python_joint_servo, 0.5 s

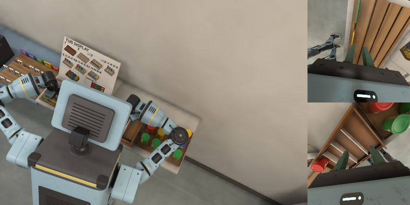R joints 121 36 -86 113 -84 96 -61, 446 -135 993, 1 -1 -100, -66 -75 0, 63. L joints 118 69 -92 113 -90 89 -56, 452 364 939, 1 0 -100, 99 -16 1, 24. Torso joints 412. Base. Camera -170 -263 2335, 50 2 -86, 28 -95 14
right.servo_j([2.108, 0.631, -1.493, 1.971, -1.474, 1.667, -1.072])
right.gripper.move(0.063)
left.servo_j([2.064, 1.211, -1.609, 1.970, -1.564, 1.560, -0.974])
left.gripper.move(0.024)
torso.move(0.412)
base.move(0.000, 0.000, 0.000)

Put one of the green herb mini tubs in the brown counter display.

right.servo_j([2.080, 1.035, -1.498, 2.244, -1.478, 1.657, -1.055])
left.servo_j([2.065, 1.211, -1.609, 1.969, -1.564, 1.561, -0.974])
